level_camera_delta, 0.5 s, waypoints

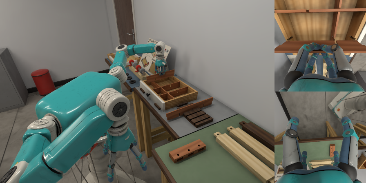R -87 461 373, 0 100 0, 47 0 88, 126, tips 0 -73 123, 72 0 123, 0 72 123, -72 0 123. L 129 586 1251, 0 100 3, -39 3 -92, 5, tips 0 9 121, 10 0 122, 0 -9 123, -9 0 122. Base. Camera 710, -5 50 86, 100 10 0

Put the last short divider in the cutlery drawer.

R500500500 L500514500502501499495t500474478i461498458m500539455r539498460 B500500500
